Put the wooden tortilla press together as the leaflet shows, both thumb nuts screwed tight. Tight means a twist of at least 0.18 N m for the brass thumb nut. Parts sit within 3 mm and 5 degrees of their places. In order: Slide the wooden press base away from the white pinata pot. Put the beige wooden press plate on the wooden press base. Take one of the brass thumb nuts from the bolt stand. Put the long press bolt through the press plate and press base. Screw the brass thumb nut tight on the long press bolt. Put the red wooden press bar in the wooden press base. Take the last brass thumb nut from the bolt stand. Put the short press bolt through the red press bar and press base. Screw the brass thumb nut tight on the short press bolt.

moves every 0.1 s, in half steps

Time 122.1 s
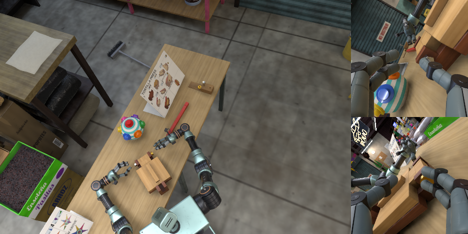C562 R417933423416500446464575556035t500473645i512526647m488525647e496929381 L368933391584501555522591466030t500524645i512477646m488477647e367934296

R500470497e494466503 L500472497e499466504
R500460497e494454503 L501460496e499454504
R501454496e497454503 L501452496e499452504
R501444496e497452503 L501444499e499450504
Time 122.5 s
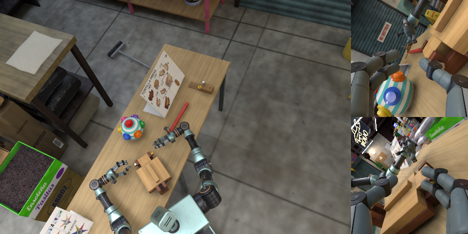C562 R417925423416500446464575556035t500473645i512526647m488525647e496921381 L368926391584501555522591466030t500524645i512477646m488477647e367926295

R501442499e497452503 L501442499e497452506
R501446499e496452504 L501448499e499452504
R500454497e496454504 L500456497e499454504
R500456497e496454501 L500456497e499454504
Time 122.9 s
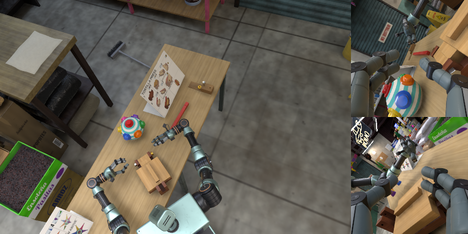C562 R417914423416500446464575556035t500473645i512526647m488525647e496912381 L368915391584501555522591465030t500524645i512477646m488477647e367917296

R500454497e494452503 L500454497e499452504
R501452499e497452503 L501452499e499452504
R503452497e497454503 L503452497e499452504
R501454496e497454503 L503454497e499454504
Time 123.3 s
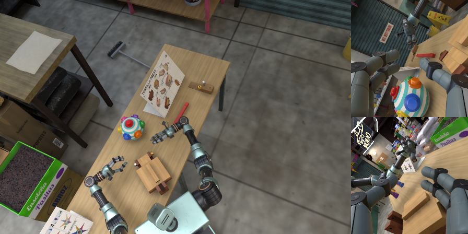C562 R417905423416500446464575556035t500473645i512526647m488525647e496902381 L368905391584501555522591466030t500524645i512477646m488477647e367907296

R500454497e494452503 L500456497e499452504
R500456497e494452503 L500456497e497452506
R500454497e496452504 L500454497e499452504
R501454496e496452504 L500454497e499452504
